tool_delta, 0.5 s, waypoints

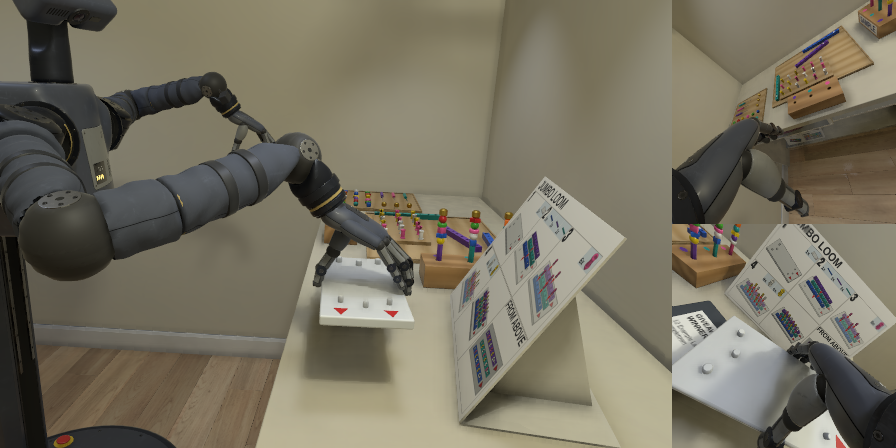R 52 294 737, 0 100 0, 100 0 0, 96, tips 15 -21 119, 21 114 120, 4 114 122, -12 114 117, -28 103 103. L -229 205 1439, 0 100 0, -95 0 -32, 96, tips 15 12 123, 21 -106 124, 4 -106 125, -13 -107 122, -28 -104 102. Base. Camera 410, 1 26 97, 100 -4 0

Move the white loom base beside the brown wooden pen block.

R624489501500500500500t498519505i500483506m501491502r500497501l500500500 L500500500500500500500 B500500500
